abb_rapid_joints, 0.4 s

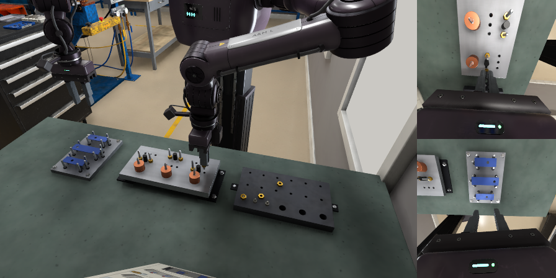R joints 120 62 -129 120 -73 5 124, 403 -284 183, 0 0 -100, 34 -94 0, 34. L joints 88 38 -110 116 -71 -11 90, 371 131 90, 0 0 -100, -97 -23 0, 5. Torso joints 835. Base. Camera 824 395 571, -69 -38 -61, -49 87 0
T_ROB_R: MoveAbsJ [119.5,62.1,-128.9,120.0,-72.7,5.4,124.3], vmax, fine, tool0;
T_ROB_R: g_MoveTo 34.3;
T_ROB_L: MoveAbsJ [87.8,38.2,-110.5,116.3,-71.1,-11.2,90.0], vmax, fine, tool0;
T_ROB_L: g_MoveTo 4.6;
Set_torso [834.7];
Set_base [0.0,0.0,0.0];

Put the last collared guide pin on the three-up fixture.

T_ROB_L: MoveAbsJ [86.6,38.0,-111.1,115.3,-70.0,-12.4,89.1], vmax, fine, tool0;
T_ROB_L: g_MoveTo 0.0;
Set_base [-0.1,0.1,0.0];
